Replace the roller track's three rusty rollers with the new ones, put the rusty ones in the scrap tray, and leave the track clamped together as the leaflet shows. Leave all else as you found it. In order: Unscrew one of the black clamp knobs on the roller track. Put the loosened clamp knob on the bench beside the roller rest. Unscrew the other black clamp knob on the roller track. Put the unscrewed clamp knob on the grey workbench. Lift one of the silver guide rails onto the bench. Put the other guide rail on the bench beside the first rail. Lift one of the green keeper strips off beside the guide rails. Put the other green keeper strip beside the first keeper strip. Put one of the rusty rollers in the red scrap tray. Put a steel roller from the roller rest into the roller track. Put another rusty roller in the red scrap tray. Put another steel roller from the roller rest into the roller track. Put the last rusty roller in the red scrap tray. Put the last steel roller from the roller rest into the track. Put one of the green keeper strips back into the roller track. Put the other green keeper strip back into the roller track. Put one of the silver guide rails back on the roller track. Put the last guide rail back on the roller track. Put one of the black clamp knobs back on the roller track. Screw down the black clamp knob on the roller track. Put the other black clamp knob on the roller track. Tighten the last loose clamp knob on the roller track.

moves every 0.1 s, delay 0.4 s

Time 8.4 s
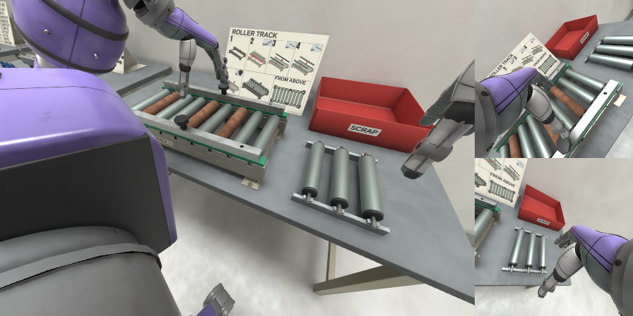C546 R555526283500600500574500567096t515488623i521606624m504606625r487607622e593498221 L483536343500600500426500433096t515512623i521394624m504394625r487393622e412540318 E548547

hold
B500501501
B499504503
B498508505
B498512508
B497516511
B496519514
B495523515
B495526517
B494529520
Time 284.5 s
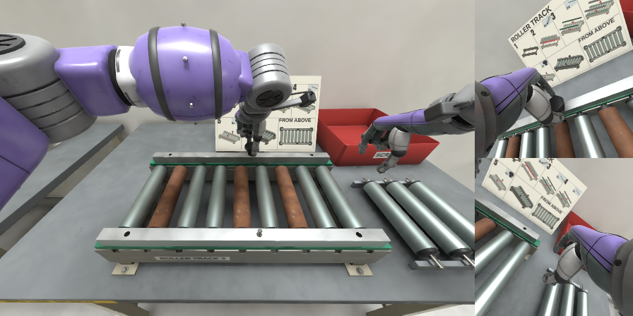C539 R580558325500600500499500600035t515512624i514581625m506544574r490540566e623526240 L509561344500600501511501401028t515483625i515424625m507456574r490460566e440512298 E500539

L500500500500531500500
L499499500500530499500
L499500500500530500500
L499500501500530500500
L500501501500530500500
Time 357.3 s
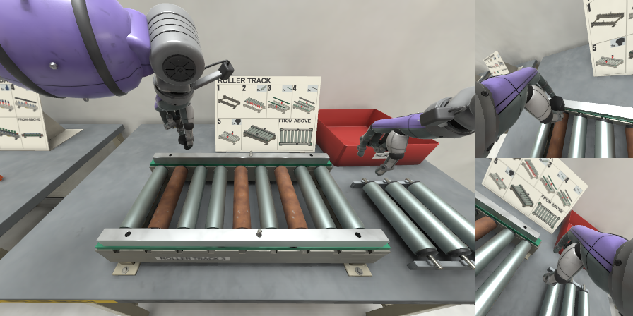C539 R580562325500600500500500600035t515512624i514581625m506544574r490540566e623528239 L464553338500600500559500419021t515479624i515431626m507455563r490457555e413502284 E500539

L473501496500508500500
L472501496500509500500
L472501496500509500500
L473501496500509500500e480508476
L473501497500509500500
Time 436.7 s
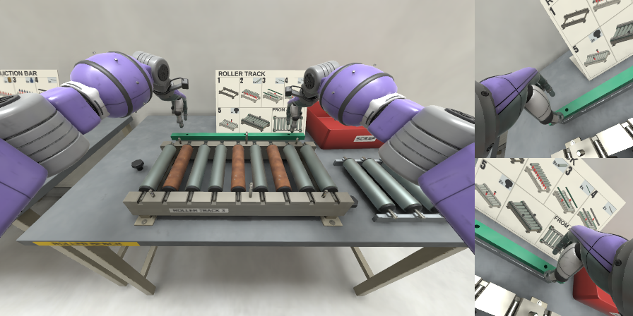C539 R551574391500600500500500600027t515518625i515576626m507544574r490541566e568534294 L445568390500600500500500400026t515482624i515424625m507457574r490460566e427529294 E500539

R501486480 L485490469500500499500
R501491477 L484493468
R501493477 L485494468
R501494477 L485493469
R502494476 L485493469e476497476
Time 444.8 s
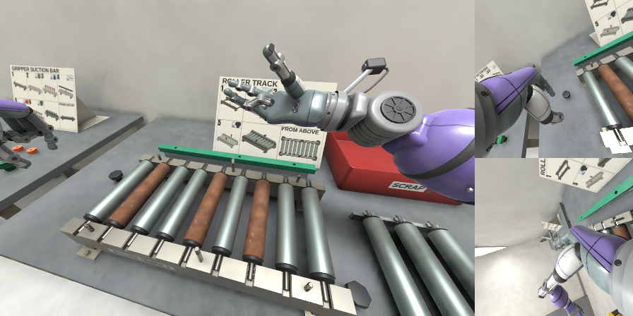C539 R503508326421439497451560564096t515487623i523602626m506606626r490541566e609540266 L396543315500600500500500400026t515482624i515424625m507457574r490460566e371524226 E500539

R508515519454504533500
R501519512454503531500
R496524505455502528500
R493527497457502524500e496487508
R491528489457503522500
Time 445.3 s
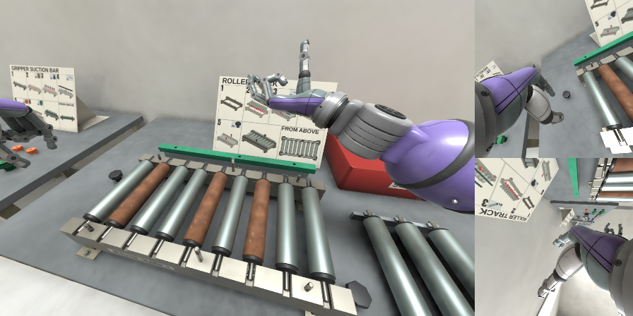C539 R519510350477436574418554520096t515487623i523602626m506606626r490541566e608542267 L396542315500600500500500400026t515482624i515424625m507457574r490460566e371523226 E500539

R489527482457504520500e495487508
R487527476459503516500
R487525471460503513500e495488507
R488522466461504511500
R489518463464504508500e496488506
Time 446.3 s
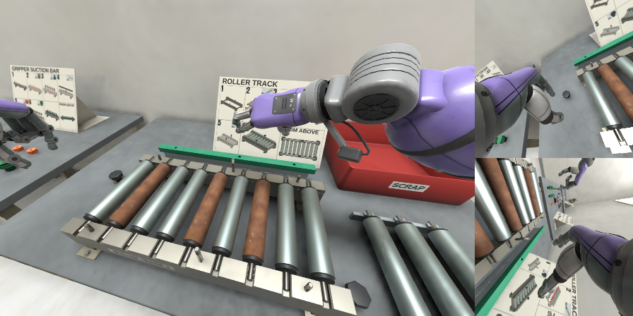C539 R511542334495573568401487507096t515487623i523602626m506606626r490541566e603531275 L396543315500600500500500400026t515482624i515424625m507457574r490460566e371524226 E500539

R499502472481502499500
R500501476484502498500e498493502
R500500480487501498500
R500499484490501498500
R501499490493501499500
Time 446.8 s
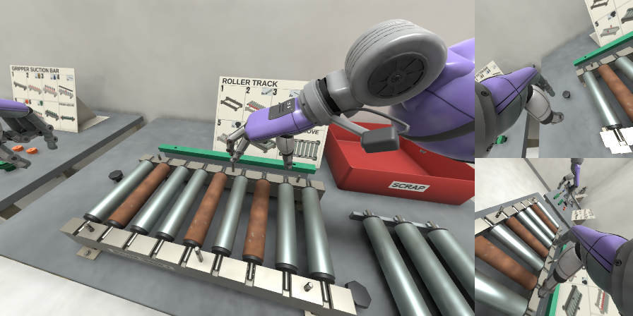C539 R509547313496597524402492518096t515487623i523602626m506606626r490541566e601526277 L396542315500600500500500400026t515482624i515424625m507457574r490460566e371524226 E500539

R501499495
R500500498499500500500
R500500500
hold
hold
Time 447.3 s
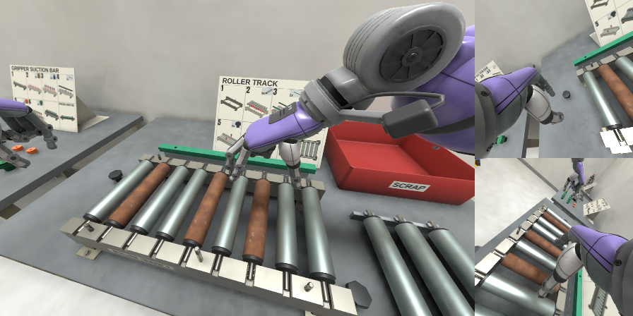C539 R509547301500600501403499522096t515487623i523602626m506606626r490541566e600524278 L396542315500600500500500400026t515482624i515424625m507457574r490460566e371523226 E500539

R500500500
hold
R500501500t500506502i500497500m500494500
R500502500t500511502i500492500m500489500
R500504500t500511501i500492499m500489499
R500506500t500512500m500489499
R500509500t500509500i501494499m500488500
R500512500t500511500i500489500m500487501
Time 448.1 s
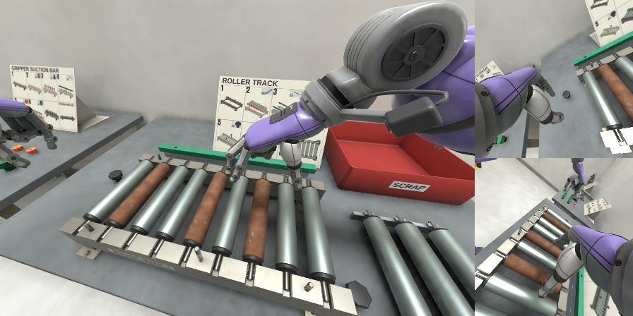C539 R509547301500600500403499522096t515488623i523600626m506605626r490541566e600524278 L396542315500600500500500400026t515482624i515424625m507457574r490460566e371523226 E500539

R500514500t500512500i500487500m500488500
R500516500t500510500i500489500m500495500
R501517500t500502500i500495500m500495500
R500517499t500502500i500498500e502505497
R500517499t500499500m501500500
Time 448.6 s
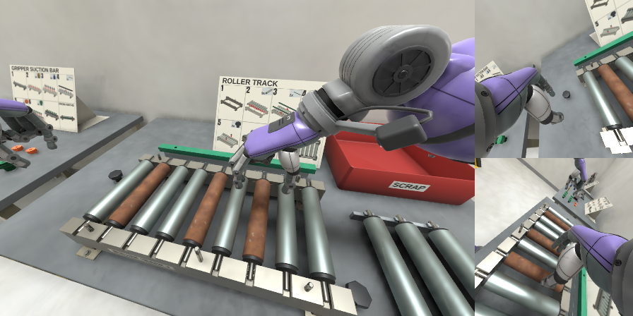C539 R509551301500600500403500522066t515506625i524587625m506586625r490541566e601526277 L396542315500600500500500400026t515482624i515424625m507457574r490460566e371523226 E500539

R500515500500500499500t500505499i500497499m500499499
R500512500t500501500i500499500m500499500
R500509500t500503500i500499500m500497500
R500507500t501509499i500496500m500494499r500500498
R500505500t500501500i500501500m500499500r500499500
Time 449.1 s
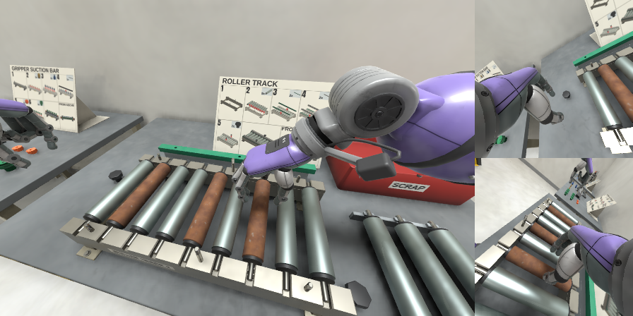C539 R509561301500600500403500522049t515514625i524577625m506578625r490541566e602530276 L396542315500600500500500400026t515482624i515424625m507457574r490460566e371523226 E500539

R500503500m500501500
hold
Rr500500501
hold
hold
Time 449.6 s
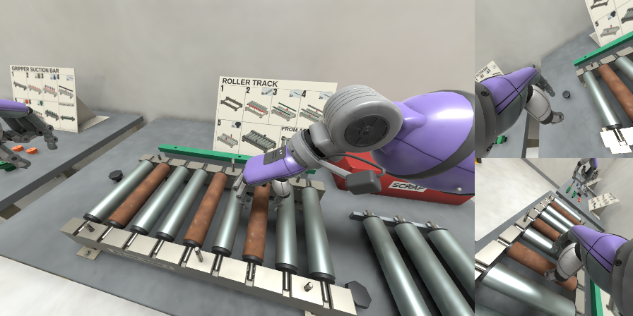C539 R509566301500600500403500522038t516521624i524574625m506574624r490541565e602532276 L396543315500600500500500400026t515482624i515424625m507457574r490460566e371524226 E500539

hold
R500501500
R500503501
R500505501
R500506500
R500506500
R500506500
R500506500
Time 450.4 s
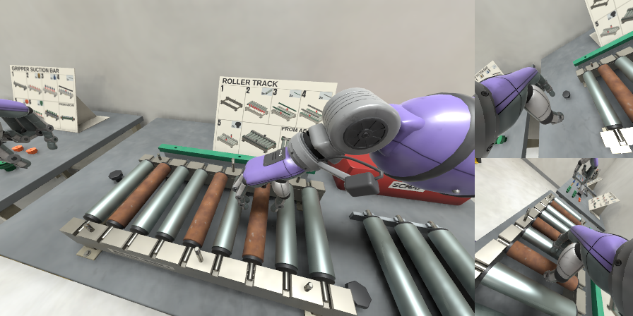C539 R509566301500600500403500522045t515517624i524577625m506576625r490540566e602533276 L396542315500600500500500400026t515482624i515424625m507457574r490460566e371524226 E500539

R500506500
R500505500
R500505500
R500505500
R500506500500499501500
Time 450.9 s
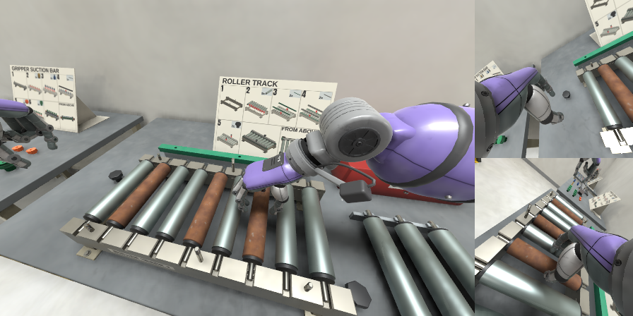C539 R509570301500600500403500522045t515517624i524577625m506576625r490540566e602534275 L396542315500600500500500400026t515482624i515424625m507457574r490460566e371524226 E500539

R500506500
R500500500500500500500
Rm500503501
Rm500503501
hold
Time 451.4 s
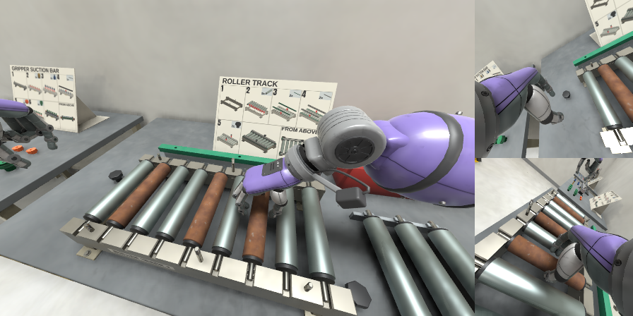C539 R509573301500600500402500522044t515517624i524577625m506575625r490540566e603536275 L396542315500600500500500400026t515482624i515424625m507457574r490460566e371524226 E500539

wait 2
R500500501
R500497501
R500494500
R500490500
R500487500m500499500
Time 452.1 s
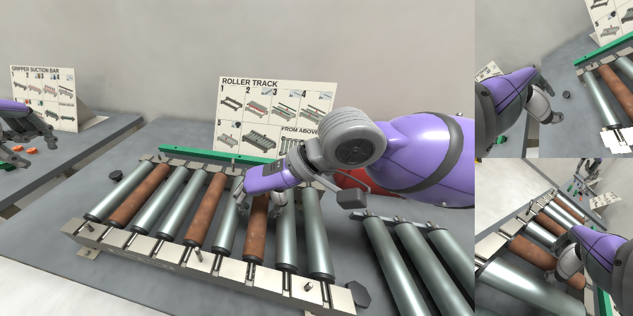C539 R509572301500600500402500522045t515517624i524577625m506576625r490540566e603536275 L396542315500600500500500400026t515482624i515424625m507457574r490460566e371524226 E500539

R500488500
R500492500
R500496500
hold
hold
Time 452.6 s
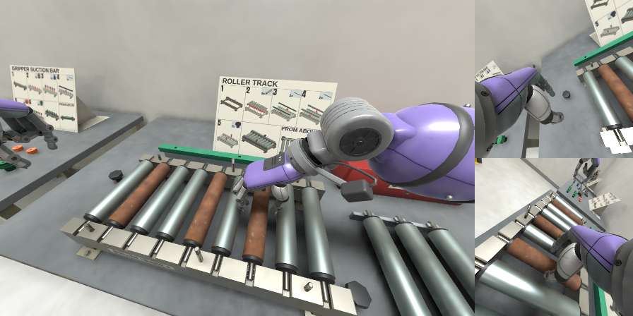C539 R509568301500600500402500522045t515517624i524577625m506578626r490540566e603534275 L396542315500600500500500400026t515482624i515424625m507457574r490460566e371524226 E500539

hold
Rt500499500i500501501m500499499
Rt500493501i499509502m499490495
Rt500484501i496515501m499477480
Rt501480500i495523499m500470462
Rt501480498i495520497m501478458
Rt500486498i495512497m501490470
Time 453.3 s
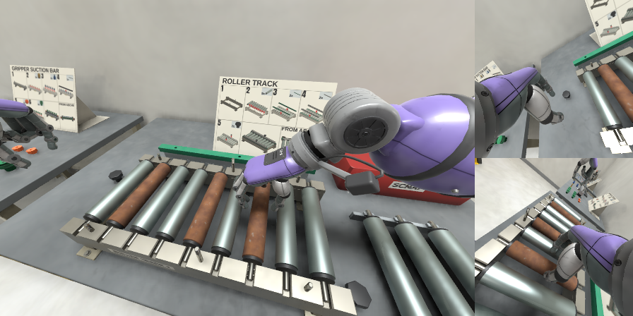C539 R509566301500600500402500522045t515517624i524577625m506577625r490540566e602533275 L396542315500600500500500400026t515482624i515424625m507457574r490460566e371524226 E500539

Rt499490498i496505498
Rm500499495
Rm500500498
Rt500508501i500494501
Rt500512502i500489502
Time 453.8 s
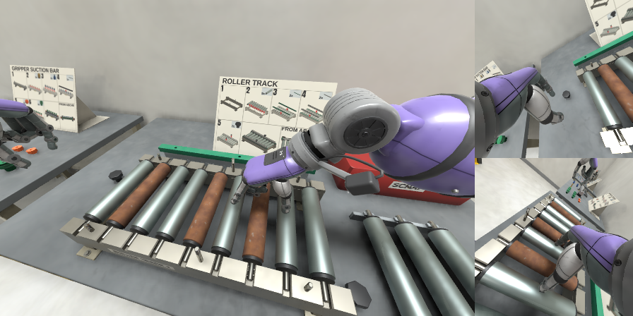C539 R509566301500600500402500522066t516492624i517602625m506544580r490540566e602533275 L396542315500600500500500400026t515482624i515424625m507457574r490460566e371524226 E500539

Rt500513501i500489501
R500501500t500512500i500488500
Rt500510500i500489500
Rt500511500i500488500
Rt500512500i500488500
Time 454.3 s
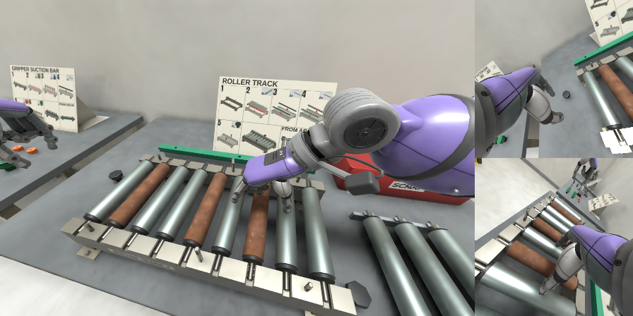C539 R509566301500600500402500522062t515494624i515599625m506544575r490540566e602533275 L396542315500600500500500400026t515482624i515424625m507457574r490460566e371524226 E500539

Rt500505500i500497500m500500499r500500499
Rt500498500i500499500m500500499r500501500
Rt500501500i500498500m500499500r500501500
Rm500500501r500500501
Rt500504500
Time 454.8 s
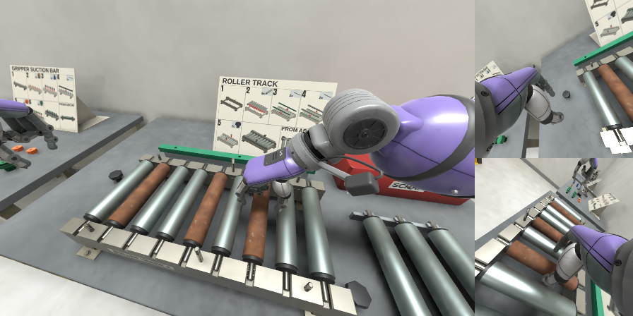C539 R509566301500600500402500522036t515512625i515581625m506544575r490540566e602534275 L396542315500600500500500400026t515482624i515424625m507457574r490460566e371524226 E500539

Ri500497500r500499500
Rt501509499i501490499m500500498r500500498
Rt500500499i500499500m500500499r500500499
Rt500501500i500502500
R500501500m500500501r500500501
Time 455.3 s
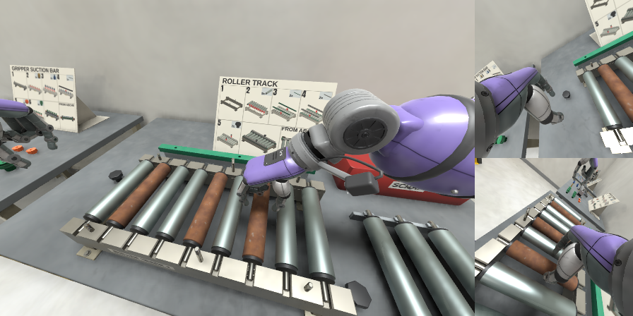C539 R509566301500600500402500522030t515515625i515577626m506543575r490540567e602534275 L396542315500600500500500400026t515482624i515424625m507457574r490460566e371524226 E500539

R500502500
R500503500
hold
R500502500
hold
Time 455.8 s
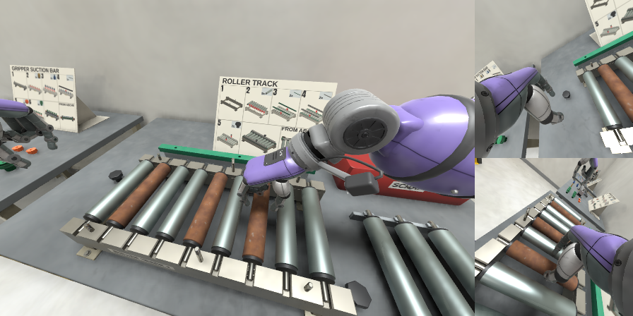C539 R509567301500600500402500522027t515518624i515575625m506543574r490540566e602534275 L396542315500600500500500400026t515482624i515424625m507457574r490460566e371524226 E500539

R500501500
R499501500
hold
hold
hold
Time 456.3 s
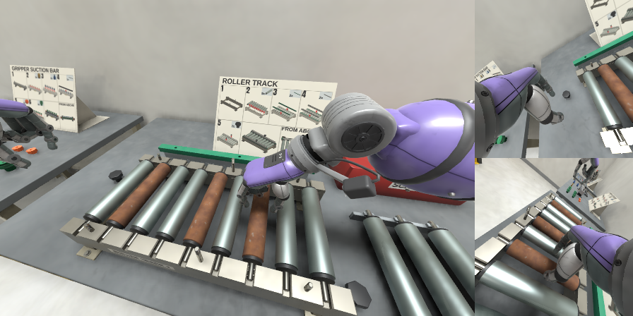C539 R509568301500600500402500522027t515518625i515576625m506543574r490540566e602534275 L396542315500600500500500400026t515482624i515424625m507457574r490460566e371524226 E500539

R501501500
R501503500
R500505500
R500506500
R500506500
R500506500
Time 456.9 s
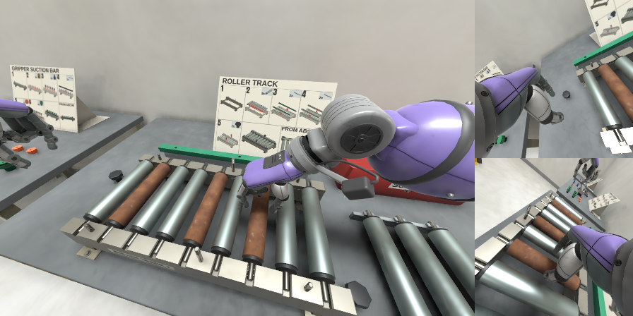C539 R509568301500600500402500522027t515518625i515576625m506543574r490540566e602534275 L396542315500600500500500400026t515482624i515424625m507457574r490460566e371524226 E500539

R500506500
R500506500
R500505500
R500505500
R500506500
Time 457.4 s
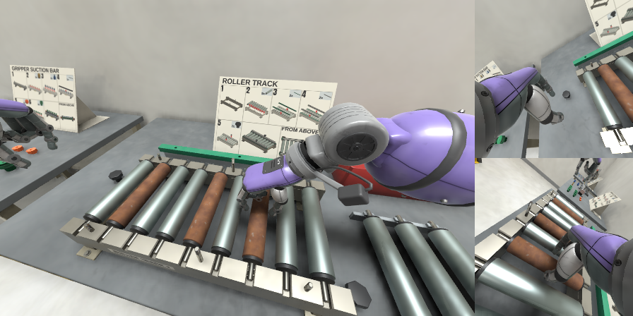C539 R509571301500600500402500522027t515518625i515576625m506543574r490540566e603536275 L396542315500600500500500400026t515482624i515424625m507457574r490460566e371524226 E500539

R500506500
R501504500
R501502500
hold
hold
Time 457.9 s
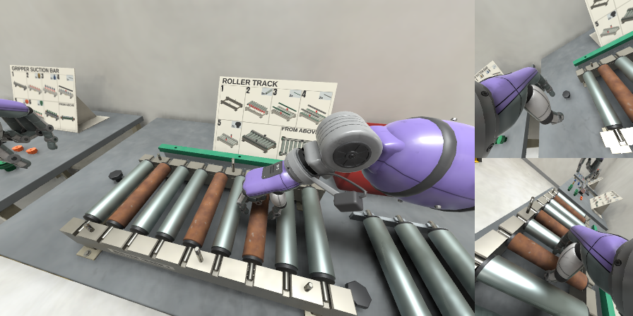C539 R509575301500600500402500522027t515518625i515576625m506543574r490540566e603538274 L396542315500600500500500400026t515482624i515424625m507457574r490460566e371524226 E500539

Rt500503500i500499500
Rt500506500i500495500
Rt500506500
Rt500501500i500495500
Rt500503499
Rt501514497i501487497m500500498r500500498
Rt502525493i503477493m500500497r500500497
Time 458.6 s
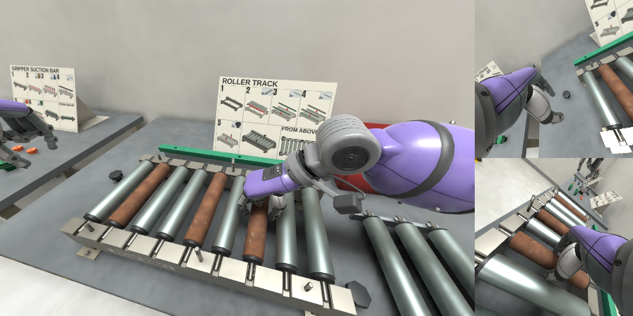C539 R510575301500600500402500522024t515520625i515575625m506543574r490540566e603538274 L396542315500600500500500400026t515482624i515424625m507457574r490460566e371524226 E500539

Rt503529491i504472491m500500497
Rm500500497r500500497
Rt502528491m500500497r500500497
Rm500500497
Rm500500497r500500497
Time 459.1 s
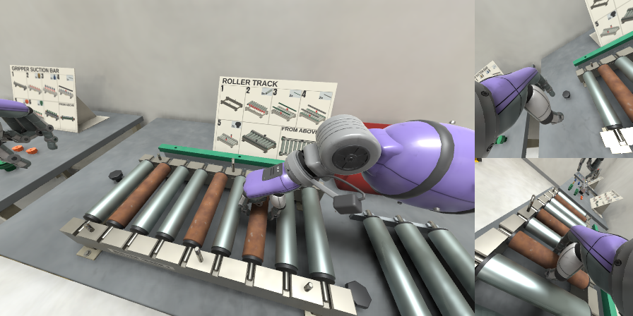C539 R510575301500600500402500522020t515522624i515571625m506543573r490540565e603538274 L396542315500600500500500400026t515482624i515424625m507457574r490460566e371524226 E500539

hold
Rm500500497r500501497
hold
Rm500500497r500501498
R499498500
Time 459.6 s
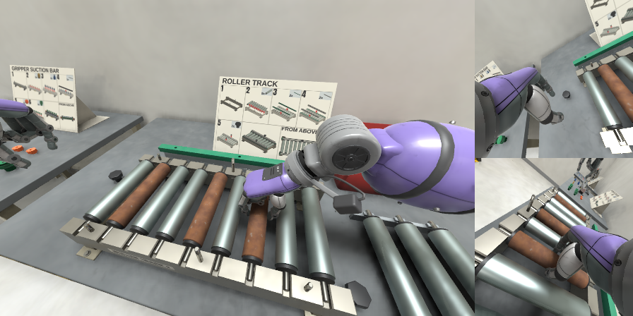C539 R510575301500600500402500522019t516523624i517571625m506544568r490540560e603538274 L396542315500600500500500400026t515482624i515424625m507457574r490460566e371523226 E500539

R499497500
R499495500t502528491m500501499r500501499
R499493500
R500493500
R500493500
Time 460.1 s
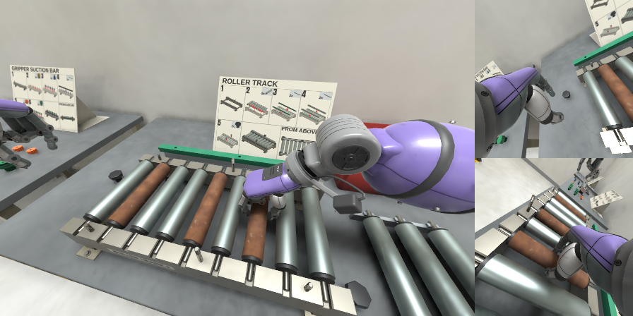C539 R510575301500600500402500522019t516523624i517571625m506544564r490542557e603538274 L396542315500600500500500400026t515482624i515424625m507457574r490460566e371523226 E500539

R500493500
R500492500
R500493500
R500493500
R500493500
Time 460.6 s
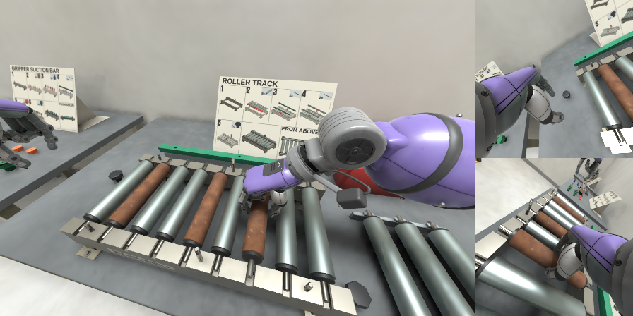C539 R509572301500600500402500522020t516523624i517571625m506545563r490542556e603537274 L396542315500600500500500400026t515482624i515424625m507457574r490460566e371523226 E500539

R500493500
R500494500
R500494500t504528491r500501499
R500494500e500494501
R500494500
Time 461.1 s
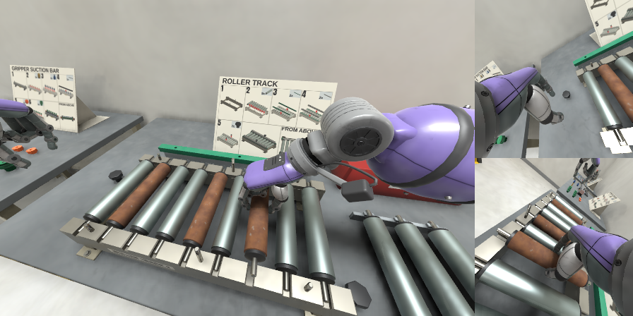C539 R510569301500600500402500522020t515523624i517571626m506545563r490542556e603535275 L396542315500600500500500400026t515482624i515424625m507457574r490460566e371523226 E500539

R500495500
hold
hold
R500495500
R500489500
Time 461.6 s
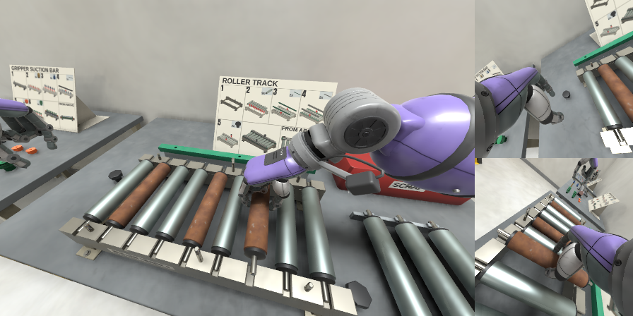C539 R510566301500600500402500522020t515523624i517571626m506545563r490543555e602533275 L396542315500600500500500400026t515482624i515424625m507457574r490460566e371523226 E500539

R501482499
R503478499t505528491i502472490
R510473500499502500500
R518472500499504500500
R530480499500506500500
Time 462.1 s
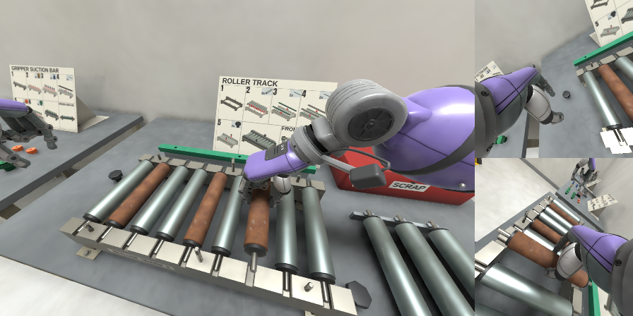C539 R510563301500600500402500522020t515523624i517571626m506545563r490543555e602532276 L396542315500600500500500400026t515482624i515424625m507457574r490460566e371523226 E500539

R540489498500507500500e526494466
R545496497500508500500
R547499498500509500500
R545500497499508499500
R544499497499508499500
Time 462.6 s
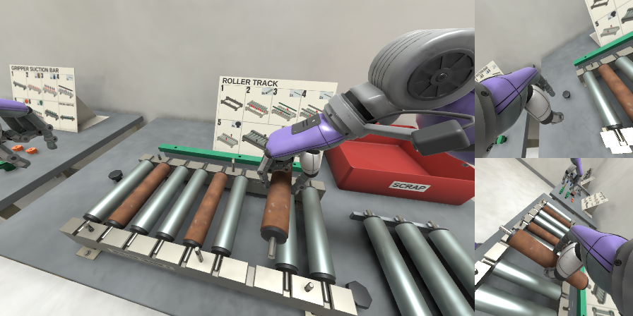C539 R520551301500600500404500529020t518523624i517571625m506545563r490543555e607527271 L396542315500600500500500400026t515482624i515424625m507457574r490460566e371523226 E500539

R544499498500509500500
R544499500500509500500
R541499503500510499500
R539499507500512499500t501528491
R536499511500513500500
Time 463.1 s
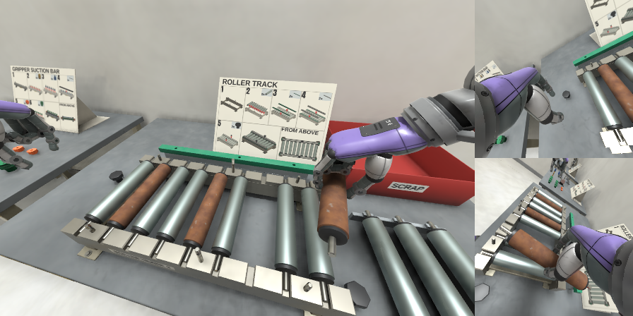C539 R548557299499600500411500545020t518523624i517571625m506545563r490543555e622532246 L399549316500600500499500400026t515482624i515424625m507457574r490460566e373529227 E500539

R532500514500513500500
R530500516500514500500
R529500517500514499500
R528500517500514499500
R528500518500514500500
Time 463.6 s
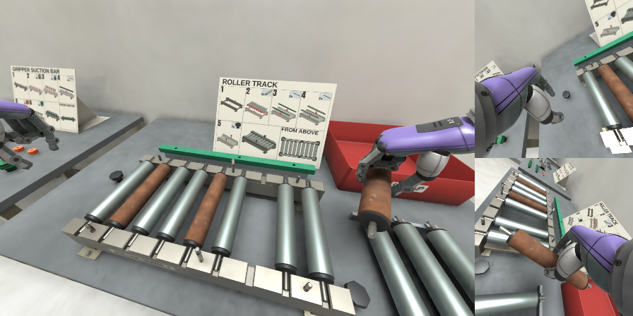C539 R569557302499600500422499563020t517523624i517571625m506545563r490543555e625530228 L399549316500600500499500400026t515482624i515424625m507457574r490460566e373529227 E500539

R528500517500514500500
R527500516500514499500
R528500516500514499500
R529500517500514500500
R528500517501513500500
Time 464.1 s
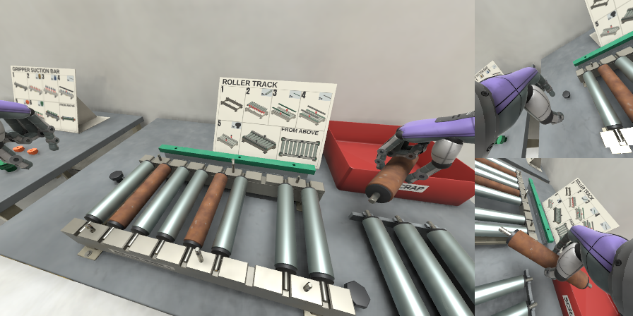C539 R585558312499600500442500581020t517523624i517571625m506545563r490543555e625530227 L399549316500600500499500400026t515482624i515424625m507457574r490460566e373529227 E500539

R528500516501513499500
R529500516500514499500
R527500516500514500500
R527500519500514500500
R526500521501513499500
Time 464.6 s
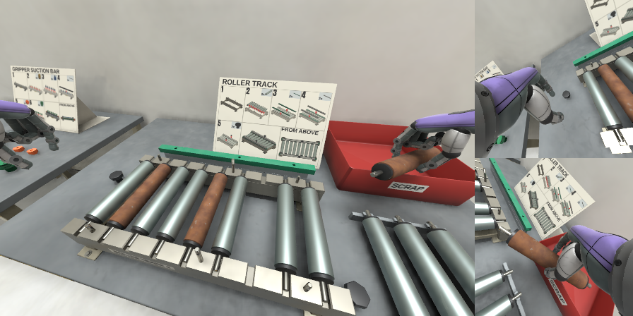C539 R601559321499600500465500594020t517523624i517571625m506545563r490543555e625531229 L399549316500600500499500400026t515482624i515424625m507457574r490460566e373529227 E500539

R524501527501512499500e496502522
R522502534500511499500
R517503540500510499500
R513505543501509499500e485502541
R512504545501508499500 Le500503502
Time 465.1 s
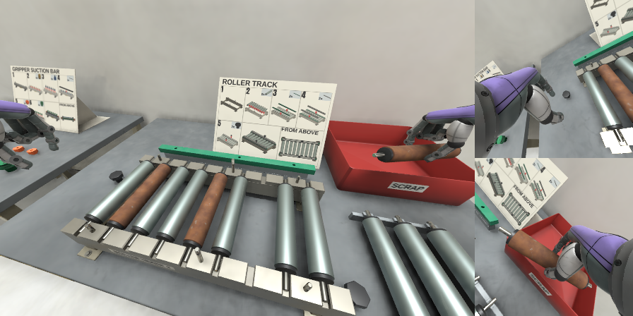C539 R617559331499600500490500599020t517523624i517571625m506545563r490543555e624532235 L399549316500600500499500400026t515482624i515424625m507457574r490460566e373529227 E500539

R512504545501507499500e476497545
R512506544501507499500
R511508541501507499500
R508522534500506499500
R506534526501504499500
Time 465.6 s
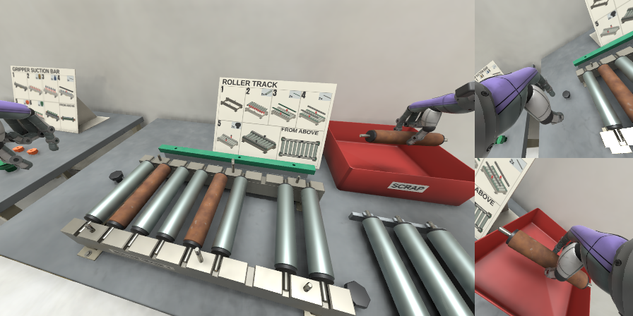C539 R626562354499600499508501600020t516523624i517571625m506545563r490543555e617534257 L399549316500600500499500400026t515482624i515424625m507457574r490460566e373529227 E500539

R504539514501503499500
R501537505
R501531502501500499500
R500525502
R499517501e502510499
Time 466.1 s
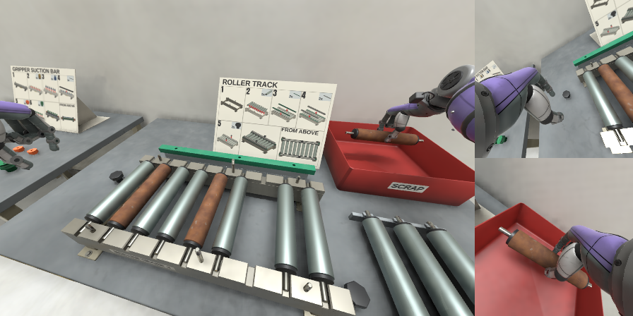C539 R631575371499600499518501598020t516523624i517571625m506545563r490543555e599532280 L399549316500600500499500400026t515482624i515424625m507457574r490460566e373529227 E500539

R500511500
R501504499
R499499500
hold
hold
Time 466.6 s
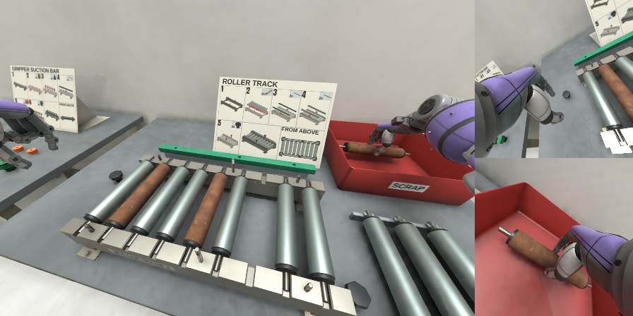C539 R628584374500600500517500598020t516523624i517571625m506545563r490543555e594533283 L396543315500600500500500400026t515482624i515424625m507457574r490460566e371524226 E500539

R500499500
R500500500
R500501500
R500502500
R500503500
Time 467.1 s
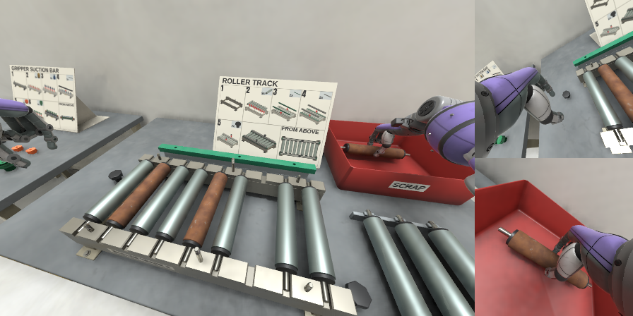C539 R628584374500600500517500598020t516523624i517571625m506545563r490543555e594534283 L396542315500600500500500400026t515482624i515424625m507457574r490460566e371523226 E500539

R499502500
R500502500
R501502500
R500502500
R500502500
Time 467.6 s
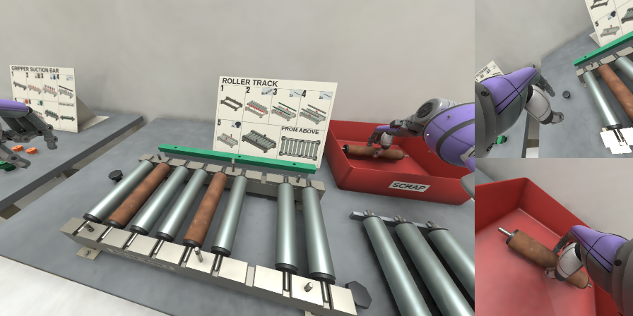C539 R628585374500600500517500598020t516523624i517571625m506545563r490543555e593534283 L396542315500600500500500400026t515482624i515424625m507457574r490460566e371523226 E500539

R500502500
R499502500
R499503500
R500502499
R500499500
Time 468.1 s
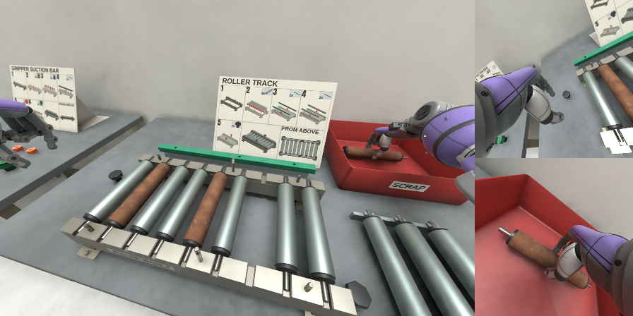C539 R628587374500600500517500598020t516523624i517571625m506545563r490543555e593535284 L396542315500600500500500400026t515482624i515424625m507457574r490460566e371523226 E500539

hold
R500499500
hold
hold
hold
